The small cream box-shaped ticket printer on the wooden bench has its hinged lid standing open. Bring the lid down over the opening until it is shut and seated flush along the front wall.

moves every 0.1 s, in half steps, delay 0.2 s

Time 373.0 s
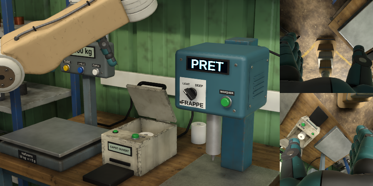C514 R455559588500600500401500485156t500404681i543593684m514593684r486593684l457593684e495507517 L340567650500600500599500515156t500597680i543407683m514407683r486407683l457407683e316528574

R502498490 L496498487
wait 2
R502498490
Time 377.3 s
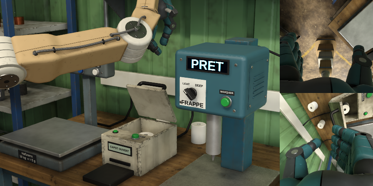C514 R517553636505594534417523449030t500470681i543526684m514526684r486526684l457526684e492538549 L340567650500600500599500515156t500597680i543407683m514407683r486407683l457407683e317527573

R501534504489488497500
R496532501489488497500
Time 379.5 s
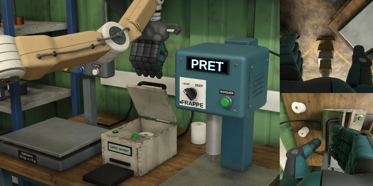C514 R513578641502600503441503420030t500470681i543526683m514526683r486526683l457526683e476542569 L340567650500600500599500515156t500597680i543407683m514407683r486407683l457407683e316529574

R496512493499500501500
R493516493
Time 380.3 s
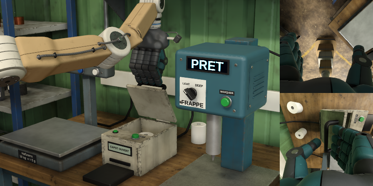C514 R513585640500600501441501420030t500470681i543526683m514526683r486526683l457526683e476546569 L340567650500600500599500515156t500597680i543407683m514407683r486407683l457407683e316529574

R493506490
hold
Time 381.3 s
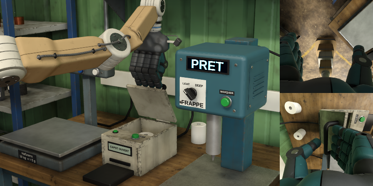C514 R513587640500600500440500420030t500470681i543526683m514526683r486526683l457526683e476547569 L340567650500600500599500515156t500597680i543407683m514407683r486407683l457407683e316529574

hold
hold
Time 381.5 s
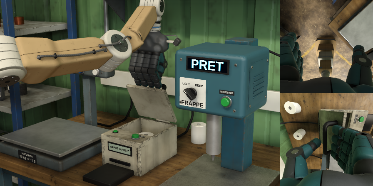C514 R513587639500600500440500420030t500470681i543526683m514526683r486526683l457526683e477548568 L340567650500600500599500515156t500597680i543407683m514407683r486407683l457407683e316529574

hold
Rt500506500i500495500m500495500r500495500l500495500
hold
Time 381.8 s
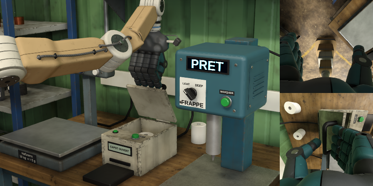C514 R512587639500600500440500420030t500470681i543526683m514526683r486526683l457526683e477548568 L340567650500600500599500515156t500597680i543407683m514407683r486407683l457407683e316529574

Rt500506500i500495500m500495500r500495500l500495500
Rt500506500i500495500m500495500r500495500l500495500
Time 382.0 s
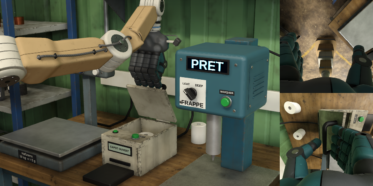C514 R512587639500600500440500420026t500472681i543524683m514524683r486524683l457524683e477548568 L340567650500600500599500515156t500597680i543407683m514407683r486407683l457407683e316529574

Rt500506500i500495500m500495500r500495500l500495500
Rt500506500i500495500m500495500r500495500l500495500
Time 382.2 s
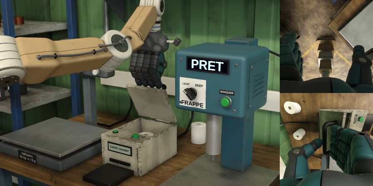C514 R512587639500600500440500420020t500475681i543521683m514521683r486521683l457521683e477548568 L340567650500600500599500515156t500597680i543407683m514407683r486407683l457407683e316529574

Rt500501500i500495500m500495500r500495500l500495500
R495496491i500495500m500495500r500495500l500495500
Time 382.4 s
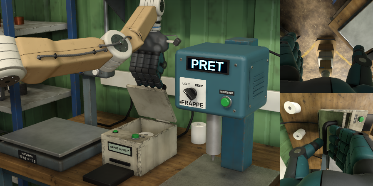C514 R512587639500600500440500420014t500478681i543518683m514518683r486518683l457518683e477548568 L340567650500600500599500515156t500597680i543407683m514407683r486407683l457407683e316529574

Ri500495500m500495500r500495500l500495500
Ri500495500m500495500r500495500l500495500
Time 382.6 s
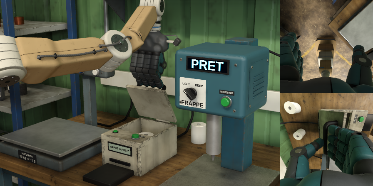C514 R512587639500600500440500420010t500479681i543515683m514515683r486515683l457515683e477548568 L340567650500600500599500515156t500597680i543407683m514407683r486407683l457407683e316529574

Ri500495500m500495500r500495500l500495500
Rt500503499i500499500m500499500r500499500l500499500 L496500484
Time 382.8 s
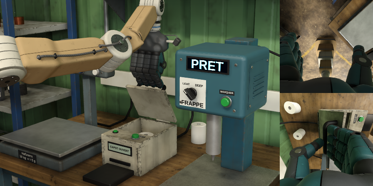C514 R512587639500600500440500420008t500479681i543512684m514512684r486512684l457512684e477548568 L340567650500600500599500515156t500597680i543407683m514407683r486407683l457407683e316529574

Rt500506498i500499499m500499499r500499499l500499499
hold
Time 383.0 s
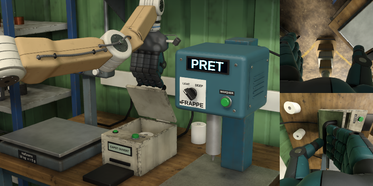C514 R512587639500600500440500420006t500479681i543510684m514510684r486510684l457510684e477548568 L339567650500600500599500515156t500597680i543407683m514407683r486407683l457407683e316529574

Rt500506498i500498499m500498499r500498499l500498499
hold
